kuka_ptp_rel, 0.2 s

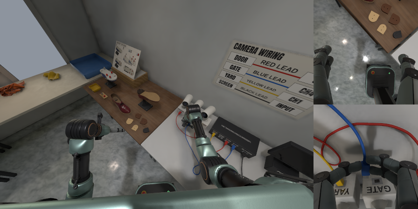R joints 17 2 78 -6 -88 -41, 539 -281 45, 11 -13 -98, 76 65 0, 8, tips 0 -15 129, 12 8 130, -12 13 131. L joints -6 6 138 6 -108 95, 421 249 235, 42 0 -91, 0 -100 0, 126, tips 0 75 145, 12 -74 147, -12 -74 147. Torso joints 807. Base. Camera 130 -4 786, 65 -4 -76, -6 -100 0

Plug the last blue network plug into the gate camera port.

R: PTP_REL {A1 4.34, A2 0.14, A3 -7.86, A4 0.32, A5 4.17, A6 -2.28}
R: GRIP(0.0)
L: PTP_REL {A1 -0.11, A2 -0.04, A3 0.18, A4 -0.05, A5 -0.03, A6 -0.02}
